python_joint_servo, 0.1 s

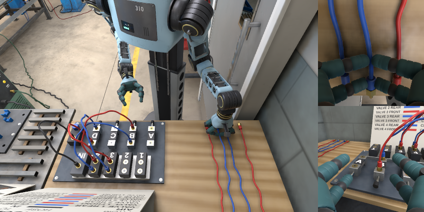R joints -42 19 -36 118 -30 14 108, 273 45 968, 69 72 -3, 72 -69 0, 61, tips 18 -39 131, 19 39 131, -19 39 131, -19 -38 131. L joints -29 -6 48 127 18 -100 79, 176 440 858, 2 0 -100, 52 -86 1, 1, tips 19 8 108, 19 -10 108, -19 -11 108, -19 12 108. Torso joints 806. Base. Camera 670 483 1591, -52 -38 -77, -53 84 -6
right.servo_j([-0.728, 0.332, -0.626, 2.067, -0.521, 0.251, 1.876])
right.gripper.move(0.061)
right.move_thumb(0.018, -0.039, 0.131)
right.move_index(0.019, 0.039, 0.131)
right.move_middle(-0.019, 0.039, 0.131)
right.move_ring(-0.019, -0.038, 0.131)
left.servo_j([-0.506, -0.113, 0.841, 2.209, 0.316, -1.752, 1.372])
left.gripper.move(0.001)
left.move_thumb(0.019, 0.008, 0.108)
left.move_index(0.019, -0.010, 0.108)
left.move_middle(-0.019, -0.011, 0.108)
left.move_ring(-0.019, 0.012, 0.108)
torso.move(0.806)
base.move(0.000, 0.000, 0.000)

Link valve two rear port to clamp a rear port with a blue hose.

right.servo_j([-0.728, 0.331, -0.626, 2.066, -0.521, 0.251, 1.876])
right.move_middle(-0.019, 0.038, 0.131)
left.servo_j([-0.425, -0.060, 0.878, 2.265, 0.331, -1.801, 1.454])
left.gripper.move(0.000)
left.move_thumb(0.019, 0.000, 0.102)
left.move_index(0.019, 0.002, 0.099)
left.move_middle(-0.019, 0.000, 0.099)
left.move_ring(-0.019, 0.001, 0.100)
